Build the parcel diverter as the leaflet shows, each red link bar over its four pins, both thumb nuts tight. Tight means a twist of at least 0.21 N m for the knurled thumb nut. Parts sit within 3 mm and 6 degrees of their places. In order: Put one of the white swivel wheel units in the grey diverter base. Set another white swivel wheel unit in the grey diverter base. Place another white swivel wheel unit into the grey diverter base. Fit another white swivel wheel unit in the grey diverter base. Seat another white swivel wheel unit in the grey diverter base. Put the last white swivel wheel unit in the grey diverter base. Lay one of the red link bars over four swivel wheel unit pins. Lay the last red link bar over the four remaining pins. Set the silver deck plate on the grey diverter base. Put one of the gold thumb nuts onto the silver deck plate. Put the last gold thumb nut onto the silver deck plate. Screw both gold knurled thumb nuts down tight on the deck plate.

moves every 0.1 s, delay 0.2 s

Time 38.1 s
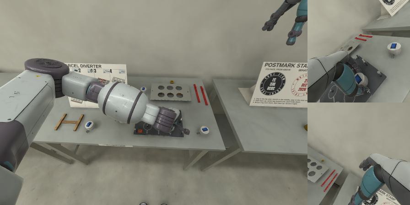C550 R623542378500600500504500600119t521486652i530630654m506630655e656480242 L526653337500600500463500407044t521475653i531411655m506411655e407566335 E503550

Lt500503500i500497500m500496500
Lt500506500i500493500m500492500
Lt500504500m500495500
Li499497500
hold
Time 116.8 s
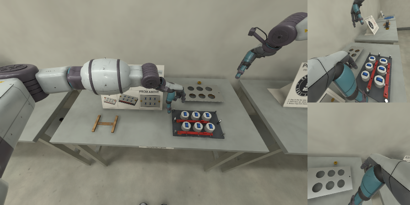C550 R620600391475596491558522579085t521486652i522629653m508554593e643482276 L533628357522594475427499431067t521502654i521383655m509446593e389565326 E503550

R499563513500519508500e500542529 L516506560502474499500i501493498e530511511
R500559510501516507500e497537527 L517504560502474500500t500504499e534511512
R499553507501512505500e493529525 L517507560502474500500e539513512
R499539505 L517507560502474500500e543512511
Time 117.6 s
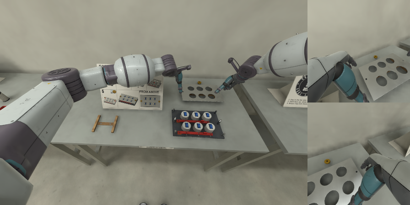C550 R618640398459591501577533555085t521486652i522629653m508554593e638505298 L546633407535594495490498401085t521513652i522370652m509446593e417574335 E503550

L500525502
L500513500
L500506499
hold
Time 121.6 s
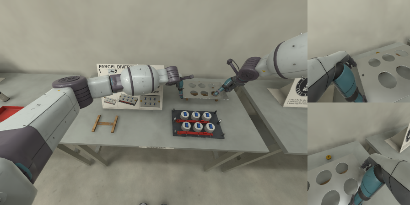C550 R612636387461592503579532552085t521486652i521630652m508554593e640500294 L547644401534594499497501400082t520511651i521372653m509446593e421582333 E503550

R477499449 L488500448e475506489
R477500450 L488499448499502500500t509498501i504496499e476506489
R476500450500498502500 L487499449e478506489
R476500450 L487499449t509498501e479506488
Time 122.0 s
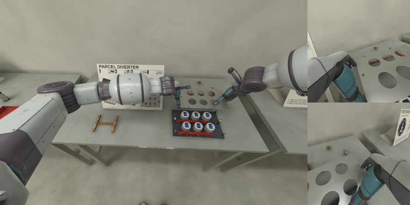C550 R605636367461592503580532552085t521486652i522629653m508554593e646496284 L540644381534594500496501400082t520512651i521372653m509446593e409585329 E503550

R476499450 L487499450t509498501e481505488
R476500451499498501500 L488500450e482505488
R478503458 L489503457499501500500t510498501e486507490
R482507466 L492506466e490508491
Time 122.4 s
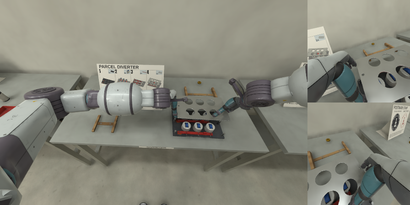C550 R597636347461592504580532551085t521486652i522629653m508554593e654498272 L533644362534594499495501400083t521511651i522370653m509446593e399588323 E503550

R487511479 L498511478499501500500
R492513491 L502513490
R494511498 L504510497
L505505499
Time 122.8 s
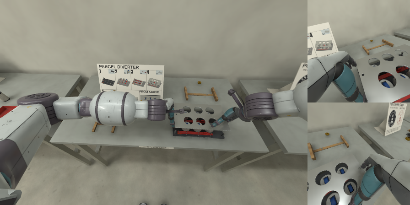C550 R593639335461592504580532550085t521486652i522630652m508554593e658503267 L529647350534594499494501400083t521511651i522370653m509446593e393591319 E503550

R494500501
R494499500501498502500
Lt510498501
L505498498i503498500
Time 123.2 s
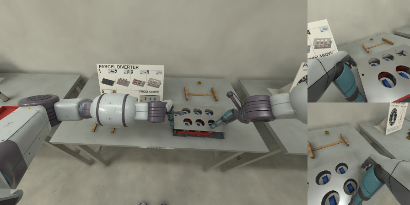C550 R593642335461592503580532550085t521486652i522630652m508554593e658504268 L529649350534594498494500400083t521511652i522370653m509446593e393592317 E503550

Lt509498501
Lt508498500
hold
Li504501501
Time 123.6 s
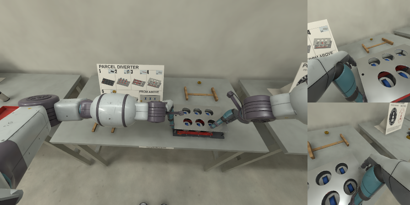C550 R593641335461592504580532550085t521486652i522630652m508554593e658505268 L529649349534594498494500400083t521511652i522369652m509446593e393592317 E503550

Lt508499501
Ri503483504 Lt506499500
Lt507499500i503502501
Lt506499500
hold
Ri504484504 Li504502501
hold
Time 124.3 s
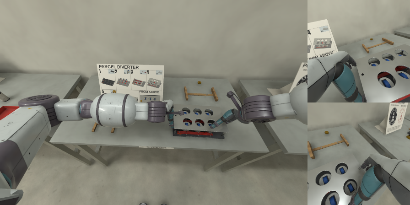C550 R593641335460592504580533550084t521486652i521628653m508554593e658505268 L529649350534594498494500400081t518509651i521369652m509446593e393592317 E503550

R495499498500496501500 L504498495
R494499497i505484504 L503498492500499500500
L503498492
R494499499501497501500 Li504502502
hold
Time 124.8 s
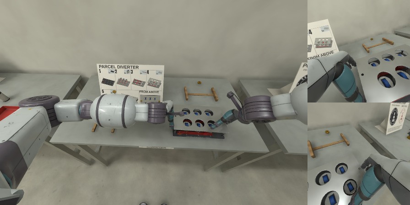C550 R593642334461592503580533551084t521486652i521628653m508554593e658505268 L528649348534594498495500400081t518509651i521370652m509446593e393593317 E503550

hold
Li505503501
hold
hold
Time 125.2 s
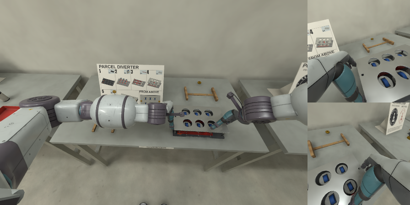C550 R593642334461592503580532551084t521486652i522628653m508554593e659505268 L528649348534594499496500400081t518510651i521371653m509446593e393593317 E503550

hold
Li505499500
Li505498500
hold
Li505498500
Li505498500
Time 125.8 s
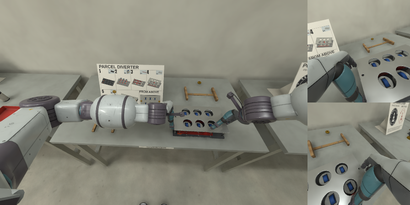C550 R593642334461592503580532551084t521486652i522628653m508554593e659505268 L528649348534594499496500400080t519510651i521373653m509446593e393593317 E503550

hold
hold
R495500501502497501500 L505500499501501499500
R496502501 L505502499502501499500
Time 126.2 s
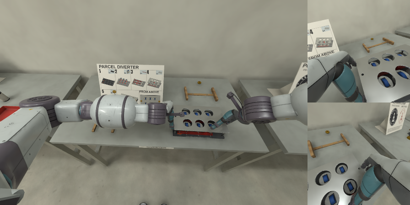C550 R593642334461592503580532551085t521486652i522628653m508554593e659505268 L528649348534594499496500400080t519508651i522370653m509446593e393593317 E503550

R495505500502497501500 L505505498i505501501
R495506500 L505506499
R495507500 L505506499e504502502
R495506501 L505505498i505501501e504501502
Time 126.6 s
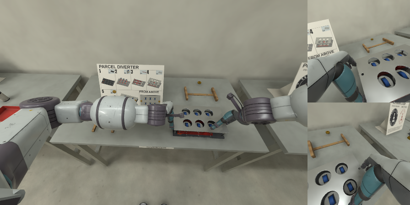C550 R593643334461592504579531552084t521486652i522628653m508554593e659507267 L528650348534594500496502400080t519508651i522370652m509446593e393594316 E503550

R495504500 L505503498501501500500e504501501
Li505501501e504501501
hold
hold
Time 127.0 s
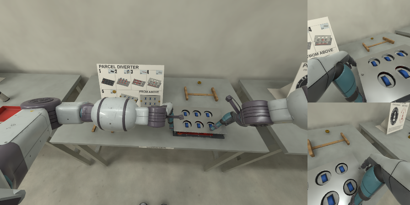C550 R593645334461592504579531552084t521486652i522628653m508554593e659509268 L528653348534594500496502400080t519509651i522370653m509446593e393595316 E503550

R494499501 L504499499
hold
hold
Ri505484504
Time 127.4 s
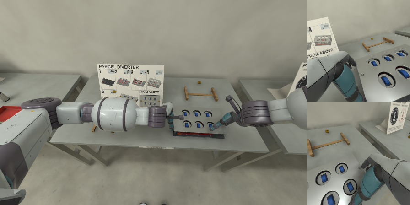C550 R593645334461592505579531552084t521486652i522628653m508554593e659509268 L528653348534594501496502400080t519509651i522370653m509446593e393595316 E503550

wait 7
Li504501501
R495500500
R495503500 L505502498
R495506500 L505506498
R494508501 L505508499
R496507501 L503507499
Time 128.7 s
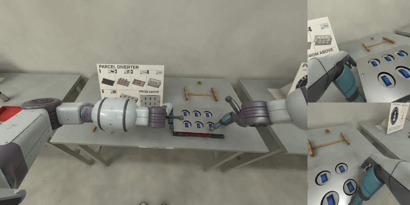C550 R593647334461592505579531552084t521486652i522628653m508554593e659509269 L528654348534594501496502400080t519509651i522370653m509446593e393595316 E503550

R501503500 L498503499
R506499499 L493500499
R508494499 L491495499e491493499
R506487499500498500500 L492488499500500501500e493489503
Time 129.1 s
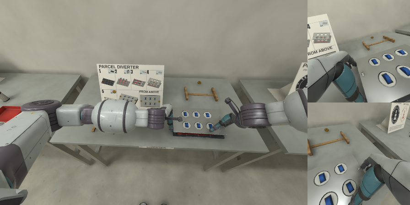C550 R594649334461592504579531553082t521486652i524623654m508554593e660511269 L527656348534594501496502400080t522509651i523371653m509446593e392597315 E503550

R500477500500498493500i500493502 L496476500500500505500t498503501i497500500e504483512
R494472501499497484500 L501467500500500511500t496504500i496499499e518478522
R489476502498497477500i497507499 L507465501499500518500t497504500e538473534
R487485503497497475500i496514496 L511469501499500522500e551472539
